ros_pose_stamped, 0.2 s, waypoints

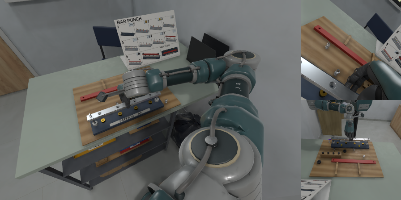R 435 -269 889, 2 2 -100, 93 -37 1, 20, tips 14 29 124, 23 64 125, 6 64 126, -10 43 56, -22 41 51. Base. Camera 104 -63 1348, 43 -48 -76, -75 -67 0
pose: {position: {x: 0.4346, y: -0.2688, z: 0.8892}, orientation: {x: -0.827, y: -0.561, z: -0.015, w: 0.002}}
gripper: {position: 0.0200}
thumb: {thumb_x: 0.0143, thumb_y: 0.0288, thumb_z: 0.1245}
index: {index_x: 0.0235, index_y: 0.0638, index_z: 0.1253}
middle: {middle_x: 0.0060, middle_y: 0.0638, middle_z: 0.1257}
ring: {ring_x: -0.0097, ring_y: 0.0432, ring_z: 0.0557}
little: {little_x: -0.0218, little_y: 0.0414, little_z: 0.0510}
base: {forward: 0.0000, left: 0.0000, turn_left: 0.000}

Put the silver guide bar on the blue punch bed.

pose: {position: {x: 0.4334, y: -0.2690, z: 0.8806}, orientation: {x: -0.828, y: -0.561, z: -0.017, w: 0.003}}
gripper: {position: 0.0052}
thumb: {thumb_x: 0.0173, thumb_y: 0.0594, thumb_z: 0.1129}
index: {index_x: 0.0215, index_y: 0.0507, index_z: 0.1203}
middle: {middle_x: 0.0054, middle_y: 0.0467, middle_z: 0.1176}
ring: {ring_x: -0.0098, ring_y: 0.0435, ring_z: 0.0555}
little: {little_x: -0.0212, little_y: 0.0408, little_z: 0.0515}
